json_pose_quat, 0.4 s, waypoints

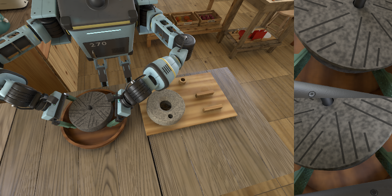R 523 -190 51, 13 63 -77, 97 -22 -1, 110. L 554 -43 52, -11 -64 -76, -99 16 0, 110. Base. Camera 877 26 634, -52 16 -84, 26 97 3
{"right": {"position": [0.523, -0.190, 0.051], "rotation": [0.217, -0.736, -0.585, -0.263], "gripper": 0.110}, "left": {"position": [0.554, -0.043, 0.052], "rotation": [0.265, 0.607, -0.715, 0.224], "gripper": 0.110}, "base": [0.000, 0.000, 0.000]}

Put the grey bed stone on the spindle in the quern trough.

{"right": {"position": [0.523, -0.180, 0.047], "rotation": [0.220, -0.730, -0.584, -0.278]}, "left": {"position": [0.548, -0.052, 0.046], "rotation": [0.275, 0.603, -0.713, 0.232]}}
